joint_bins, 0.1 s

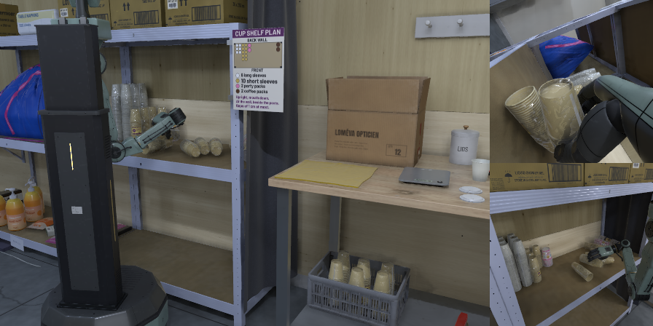R joints 63 3 118 81 -105 -92, 444 -195 949, 69 12 -71, 38 78 50, 62, tips 20 18 149, 27 99 150, 5 98 150, -16 92 145. Torso joints 603. Base. Camera -1814 -900 1326, 97 11 -23, 11 -99 -1

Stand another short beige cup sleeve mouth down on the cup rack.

127 129 129 127 128 131 103 128 128 128 128 128 128 128 128 128 128 128 128 128 128 128 128
